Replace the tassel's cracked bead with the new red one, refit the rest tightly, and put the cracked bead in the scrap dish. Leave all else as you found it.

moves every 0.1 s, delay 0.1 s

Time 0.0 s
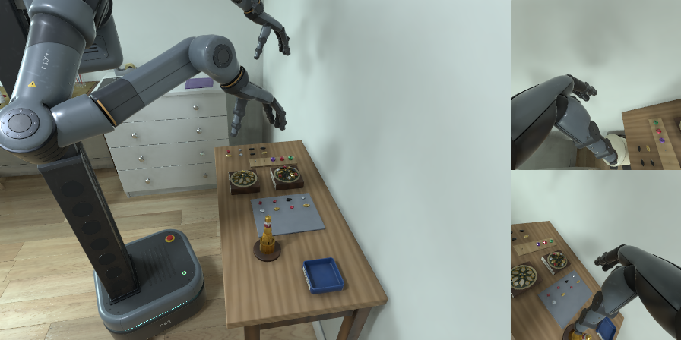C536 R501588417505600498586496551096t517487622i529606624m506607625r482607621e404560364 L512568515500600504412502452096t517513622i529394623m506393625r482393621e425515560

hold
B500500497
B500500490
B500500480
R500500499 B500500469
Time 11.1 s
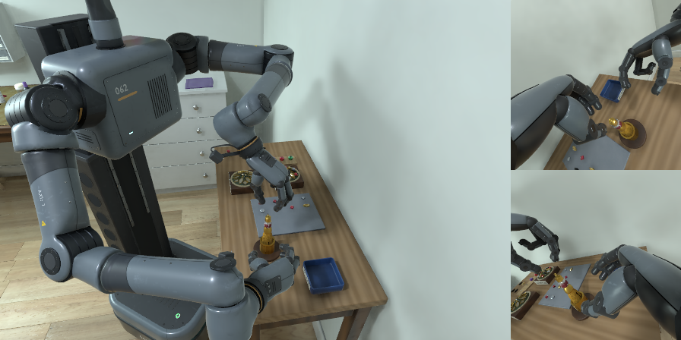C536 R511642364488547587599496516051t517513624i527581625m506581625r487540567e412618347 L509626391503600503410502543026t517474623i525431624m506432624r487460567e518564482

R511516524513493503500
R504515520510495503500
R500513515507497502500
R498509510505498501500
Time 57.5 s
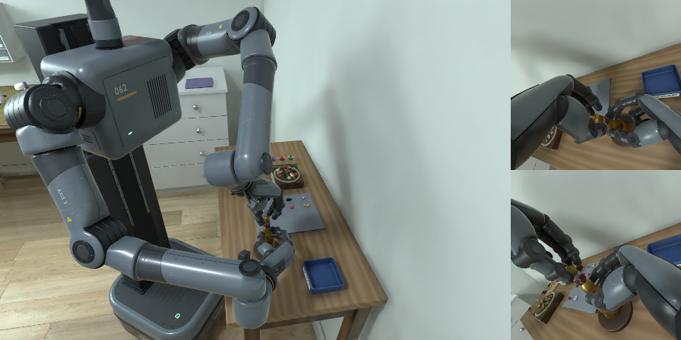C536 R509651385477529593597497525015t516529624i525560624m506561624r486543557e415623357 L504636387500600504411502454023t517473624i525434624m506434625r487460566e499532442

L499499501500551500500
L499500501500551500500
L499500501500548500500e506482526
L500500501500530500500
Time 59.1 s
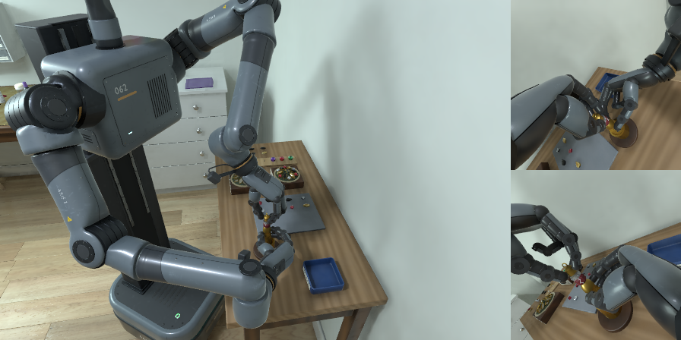C536 R509651385477529593597497525015t516529624i525560624m506561624r486543557e415623357 L506636389503600503406502534009t517467624i525441624m506441625r487460566e502522454

L500500500500497500500i500504500
L501500500500478500500t500495499i500501500m500503499
L501500500500458500500t501487496i500502498m500506497r500499498
L500500499500450500500t501482495i500504498m500508497r500500497
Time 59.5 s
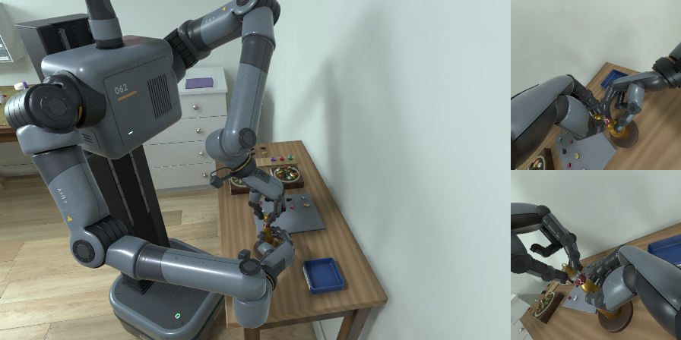C536 R509651385477530593597497525015t516529624i525561624m506561624r486543557e415623357 L505636389502600503400502502007t517466624i524442625m506443625r487460566e501525449

L500500499500448500500t502483494i500506497m500508496
Rt503531488m500483491 L501500500500448500500t502483494i499508497m500508496r500500497e494524478
L501500500500448500500t502483494m500509496r500500497
L501499500500448500500
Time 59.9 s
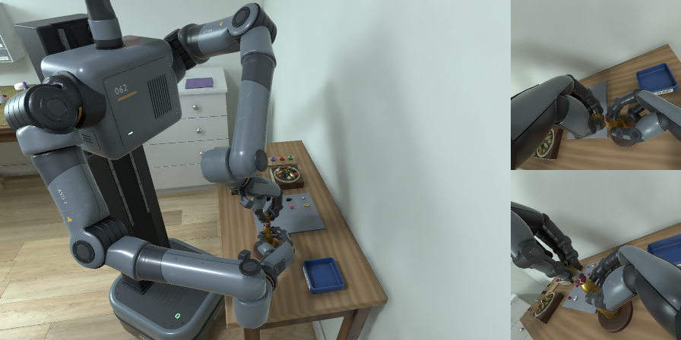C536 R509651385477529593597497525015t517529624i525561624m506561624r486543557e415623357 L504636386499600503428502430005t517464623i525442624m506444624r487460562e499536439

L501499500500448501500r500500497
L501499500500449501500
L501500500500449500500
L500500501500449500500r500499498
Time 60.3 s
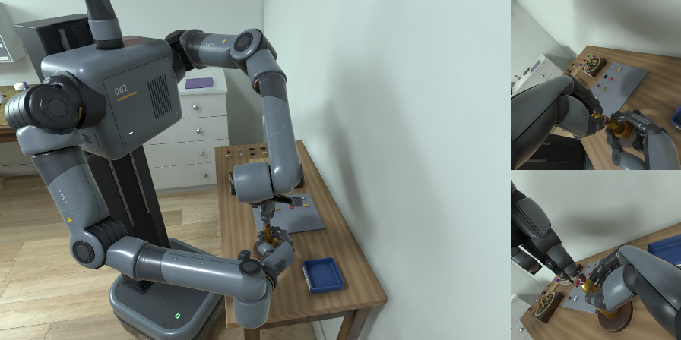C536 R509651385477529593597497525015t517529624i525560624m506561624r486543557e415623357 L505636383497600502499502400005t517464623i525442624m506444625r487460559e500549437

L500499501500448500500
L501500501500448500500
L501500501499449500500r500499499e517509522
L500499501499449500500
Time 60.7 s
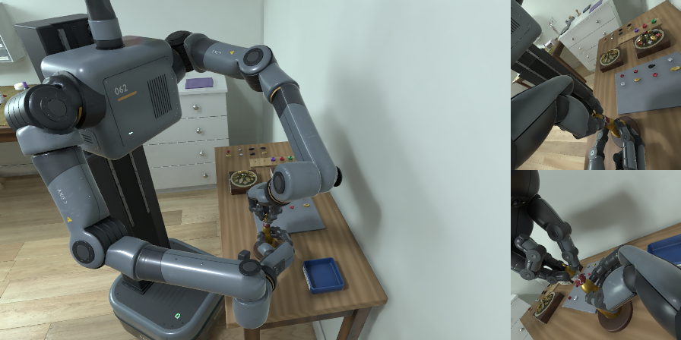C536 R509651385477529593597497525015t516529624i525560624m506561624r486543557e415623357 L507636382497600499571502429004t517464623i525442624m506444625r487459558e505556443

L500500502500448500500
L500499501500448500500
L499499501499448500500
L499500501499448500500e516490550
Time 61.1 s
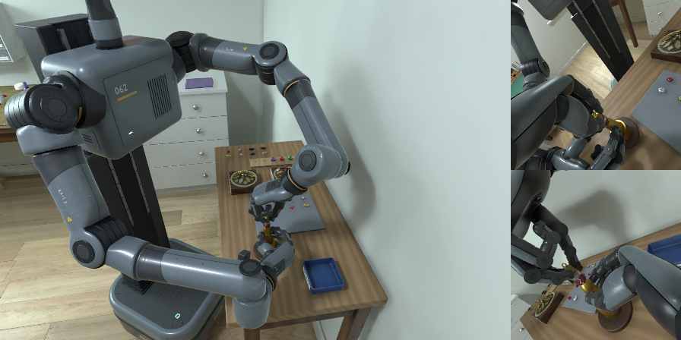C536 R509651385477529593597497525015t516529624i525560624m506561624r486543557e415623357 L510636383499600497600501501004t517464623i525442624m506444625r487458557e514556461

L499499501499449500500
L499499500499449500500
L499500500499452500500
L499499500498470500500
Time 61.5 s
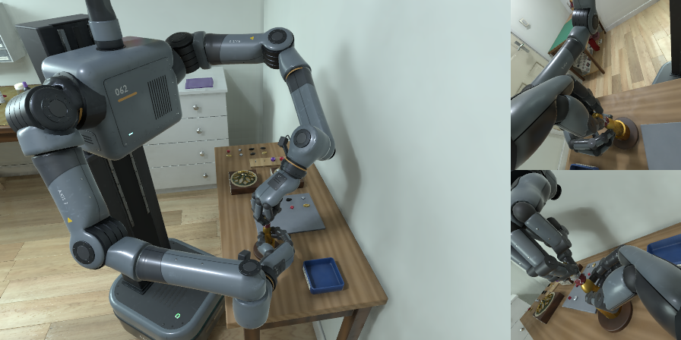C536 R509651385477529593597497525015t516529624i525560624m506561624r486543557e415623357 L511636385501600497571501570004t517464623i525442624m506444624r487458557e518550479

L499499500498489500500
Lt502486495m500506497r500499499
Lt501489497i500506498m500505498
L499499500500501500500t501492497i500505498m500504498
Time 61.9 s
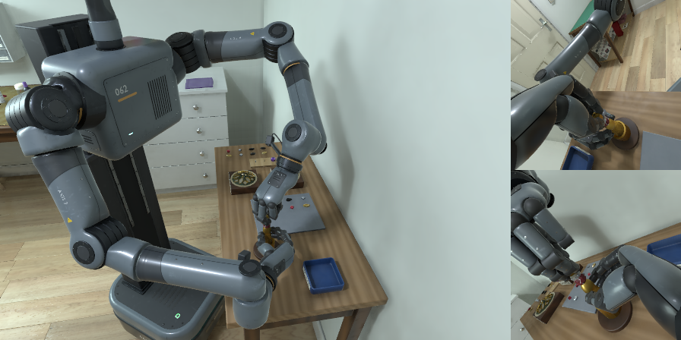C536 R509651385477529593597497525015t516529624i525560624m506561624r486543557e415623357 L511636386502600496564502577005t517464623i525442624m506444625r486457556e518549482

Lt500497499i500502499m500501499r500501500
Lt500500499i500499500m500499500r500501501
Lt500501500i500498500m500499500
Lt500501500i500498500m500498500
Lt500501500i500498500m500498500
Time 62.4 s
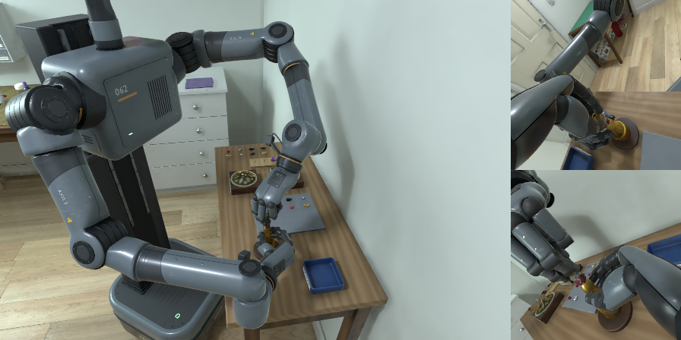C536 R509651385477529593597497525015t516529624i525560624m506561624r486543557e415623357 L511636386502600496565502576009t517467623i525440624m506442625r487458557e518549482

Lt500505500i501495500m500492500r500500501
Lt500507500i501495500m500492500r500501505
Lm500494500r500501505
Lt500502500r500501506
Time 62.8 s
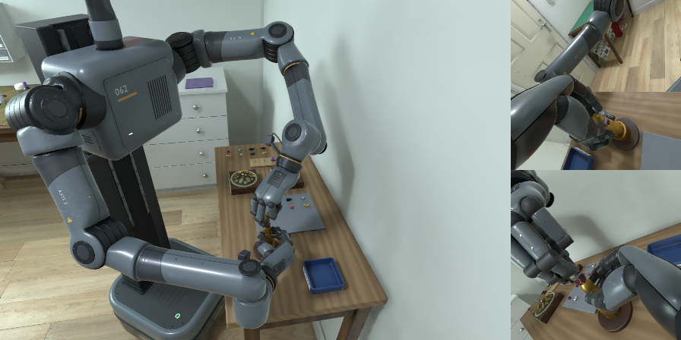C536 R509651385477529593597497525015t517529624i525560624m506561624r486543557e415623357 L511636386502600496565502576022t517473623i525435624m506434625r487459561e518549481

L500500500500504500500r500501505
L501501500500522500500
L501501501501542500500
L501501500501552500500r500500501
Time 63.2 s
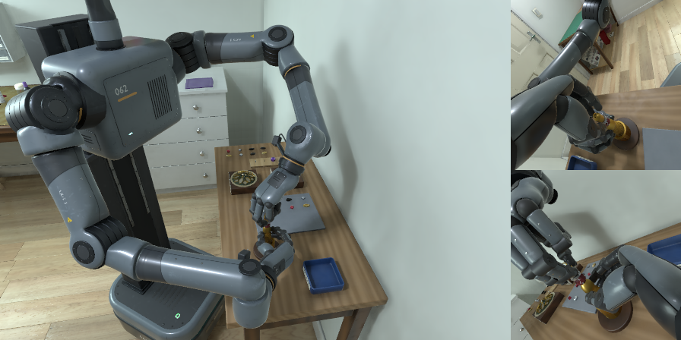C536 R509651385477530593597497525015t517529624i525560624m506561624r486543557e415623357 L511636385500600496586502551022t517473623i525434624m506434625r487460566e518553475

L500500499500554500500
L499500499500554500500
L500500499501554500500e482502448
L500500499501554499500
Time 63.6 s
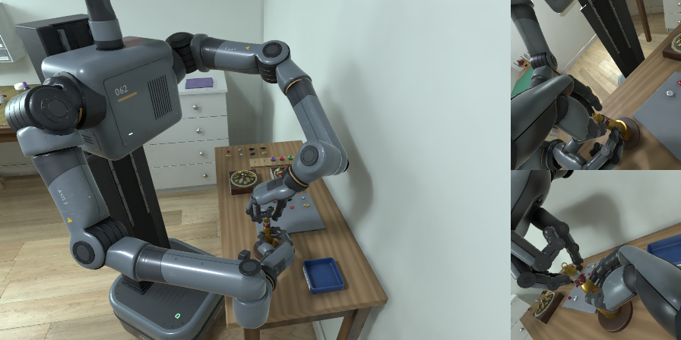C536 R509651385477529593597497525015t517529624i525560624m506561624r486543557e415624357 L509636382497600496596502473022t517472623i525434624m506434625r487460566e512557454

L500499499501554499500
L500499499501554499500
L500499499500554499500
L499500500500553499500
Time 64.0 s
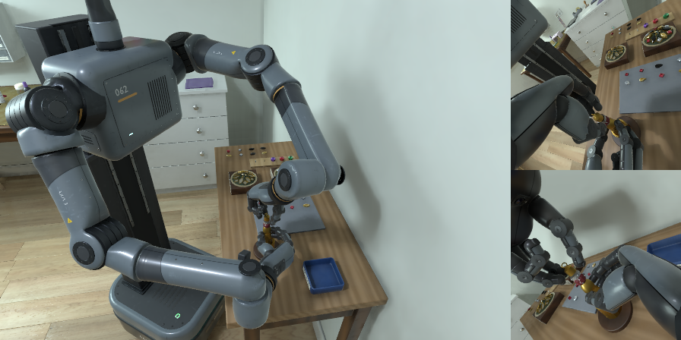C536 R509651385477529593597497525015t517529624i525560624m506561624r486543557e415624357 L506636382496600499547501411022t517472623i525434624m506434625r487460566e503555440

L499500500501554499500
Rt503532487m500484492 L500500500501554499500
L500499500500553499500e494470498
L500499500500553500500
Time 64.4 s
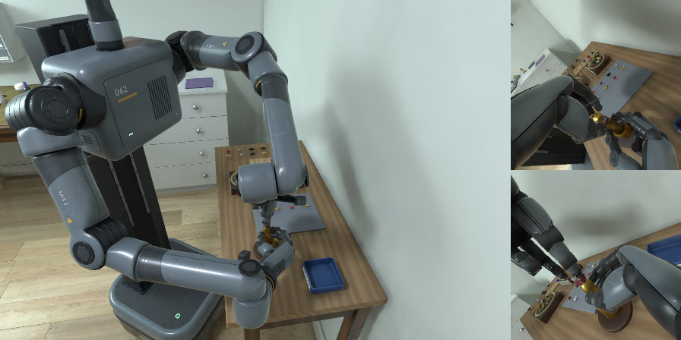C536 R509651385477529593597497525015t517529624i525560624m506561624r486543557e415623357 L504636384497600502468501405022t517472623i525434624m506434625r487460566e499544437

L499499500500554500500
L499500500500553499500
L499499500500553499500
L499499501500553500500
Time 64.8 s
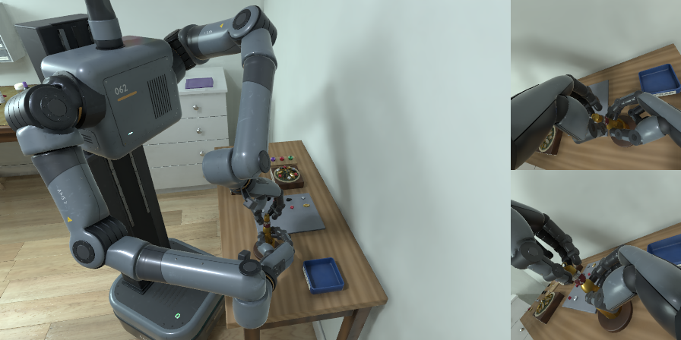C536 R509651385477529593597497525015t517529624i525560624m506561624r486543557e415623357 L504636387500600504408502460022t517472623i525434624m506434625r487460566e500531443

L500499501500552500500e504474524
L500500501500552500500
L499500501500548500500
L499500501500530500500
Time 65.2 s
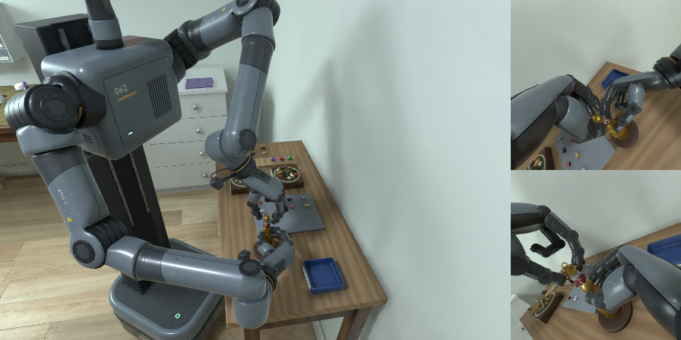C536 R509651385477529593597497525015t517529624i525560624m506561624r486543557e415623357 L506636389503600503407502536022t517472623i525434624m506434625r487460566e503522454

L500500501500510500500
hold
hold
hold
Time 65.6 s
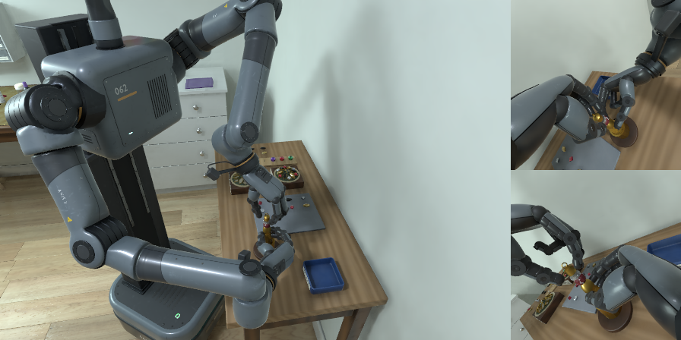C536 R509651385477529593597497525015t517529623i525560624m506561624r486543557e415623357 L506636389504600503411502545022t517472623i525434624m506434625r487460566e503522456

L501500500500498500500t500498500i500501500m500503500
L501500500500496500500t500495500i500503500m500505500
Lm500505500
Lt500496500i500503500m500506500
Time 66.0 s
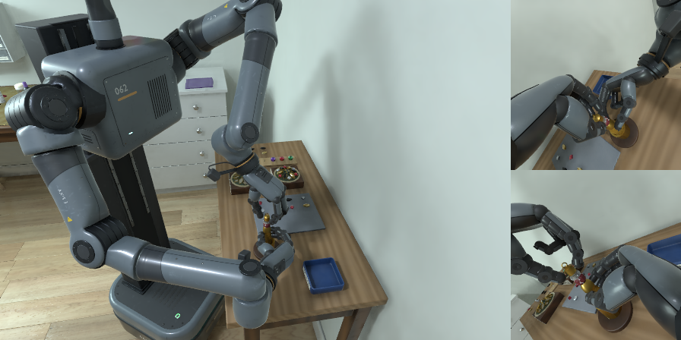C536 R509651385477529593597497525015t517529623i525560624m506561624r486543557e415623357 L506636389503600503409502542015t517469623i525436624m506438625r487460566e503522455

Lt500496500i500504500m500506500
L500500500t500496500m500506500
Lt500501500i500504500m500506499
L500500500500496500500i500504500m500500499
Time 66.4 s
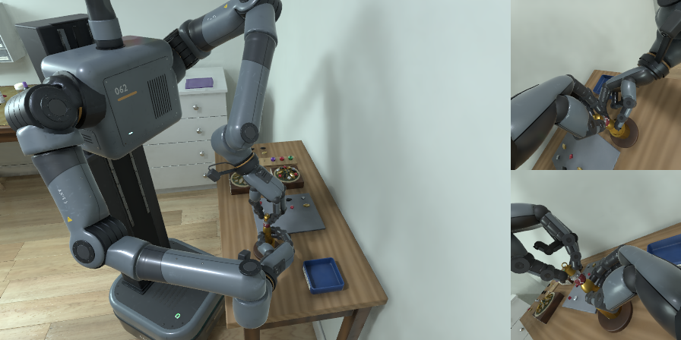C536 R509651385477529593597497525015t517529623i525560624m506561624r486543557e415623357 L506636389503600503409502542009t517467624i525440624m506443625r487460566e503522455

L500500500500478500500i500504500
L500500499500459500500i500504500
L500500499500451500500t501496499i500501500m500503499
L500500499500449500500t501489497i500503499m500507498r500500498
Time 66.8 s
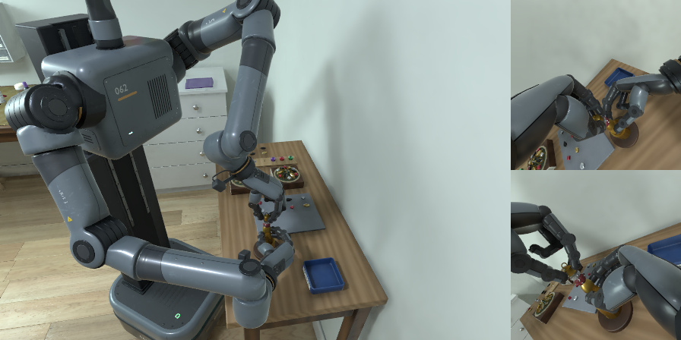C536 R509651385477529593597497525015t517529623i525560624m506561624r486543557e415623357 L505636388502600504400502492009t517469624i524444625m506442625r487460566e501527447

L500500500500448500500t502482494i500506497m500510496r500500497e493522476
L500500500500448500500t502482494i499507497
L500500500500449500500i499508497m500510496r500500497
L501499500500449500500m500510495r500500497
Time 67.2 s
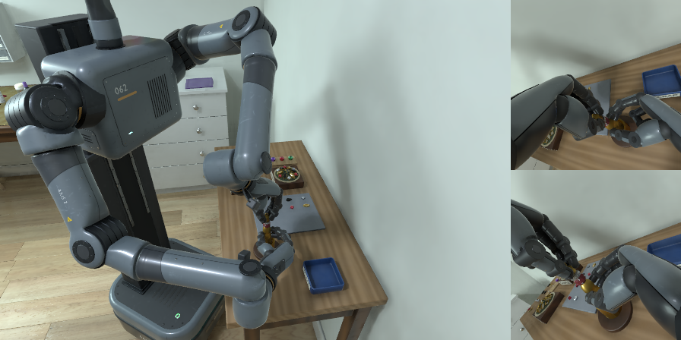C536 R509651385477529593597497525015t517529623i525560624m506561624r486543557e415623357 L504636385499600503435502424005t517465623i524444624m506443625r487460563e499538439

L501499500500449500500
L501500500500450500500r500500497
L500500500500450500500
L500499501499450500500
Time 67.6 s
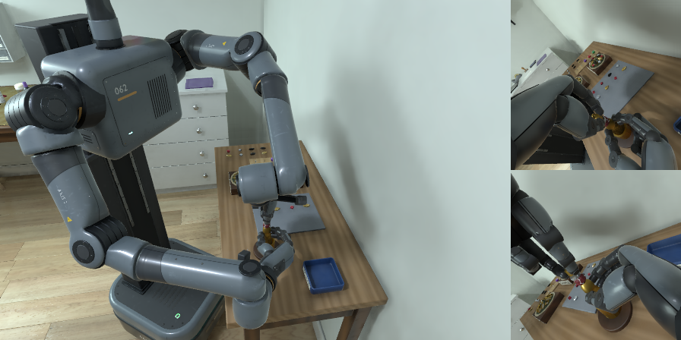C536 R509651385477529593597497525015t516529623i525560624m506561624r486543557e415623357 L505636383497600502508502400005t517465623i524444624m506444625r487460560e500550437

L500500501499449500500t501485495r500499498
L501500501500450501500
L501499501500450501500e516509523
L500500501499450500500r500499499
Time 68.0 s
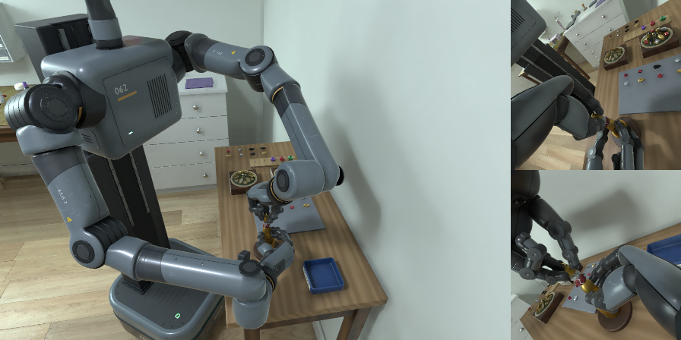C536 R509651385477529593597497525015t516529623i525560624m506561624r486543557e415623357 L507636382496600499575502434005t517465623i524444624m506444625r487459558e506557444

L500500501500449500500
L500499501500449500500
L500500501499449500500
L500500501499450500500
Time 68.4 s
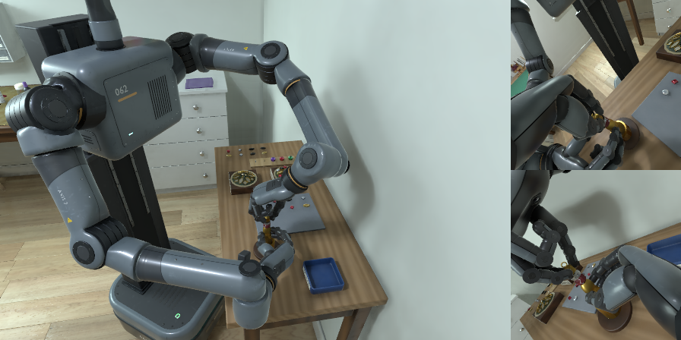C536 R509651385477529593597497525015t516529623i525560624m506561624r486543557e415623357 L510636383499600497600501506005t517465623i524444624m506444624r487458557e515556462

L499500500499449500500e510486546
L499499500499453500500
L499498501499471500500
L500497500499490500500
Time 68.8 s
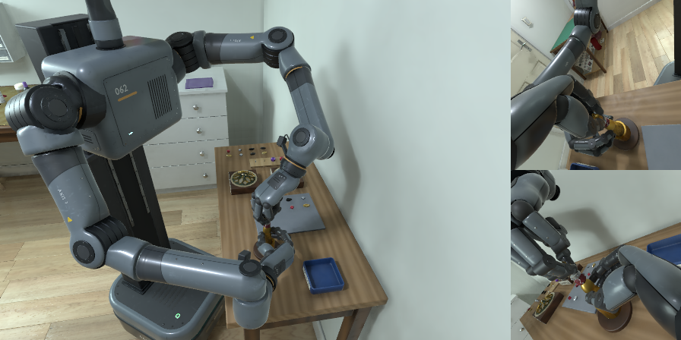C536 R509651385477529593597497525015t516529623i525560624m506561624r486543557e415623357 L511635385501600496577502564004t517465623i524444624m506444624r487458557e518551478

L500496499
L500495500
L499494501
L500494501
